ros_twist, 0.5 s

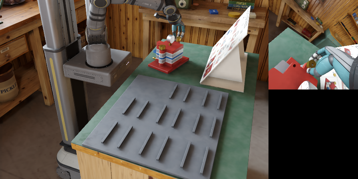R 434 174 123, -1 0 -100, 38 93 0, 23, tips 9 21 104, 19 54 105, 5 59 105. Base. Camera 728 -1112 657, -32 77 -55, 92 38 -1

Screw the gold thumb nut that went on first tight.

twist: {linear: {x: 0.001, y: 0.000, z: 0.000}, angular: {x: 0.00, y: 0.00, z: 0.00}}
gripper: {position: 0.027}
thumb: {thumb_x: -0.025, thumb_y: -0.057, thumb_z: 0.019}
index: {index_x: 0.006, index_y: 0.037, index_z: 0.014}
middle: {middle_x: 0.001, middle_y: 0.030, middle_z: 0.010}
cmd_vel: {linear: {x: 0.000, y: 0.000}, angular: {z: 0.000}}
